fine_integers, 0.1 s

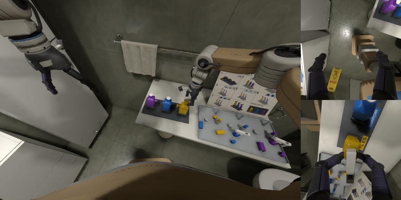R 468 -258 167, -1 -2 -100, 100 -4 -1, 26, tips 0 -21 145, 0 22 146. L 343 257 426, 0 0 -100, 0 -100 0, 126, tips 0 75 146, 0 -74 147. Base. Camera 92 -2 688, 61 -2 -79, -3 -100 0
46845,-25788,16654,22622,21677,-291,2639,0,-2142,14509,0,2157,14618,34267,25702,42610,-31400,-8,32,12610,0,7456,14602,0,-7405,14655,0,0,0

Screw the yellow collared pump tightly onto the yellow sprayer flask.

46551,-25686,16556,26852,16348,-423,1174,0,295,13394,0,-1441,12780,34268,25691,42577,-31395,-2,46,12610,0,7457,14601,0,-7405,14655,-21,16,-4
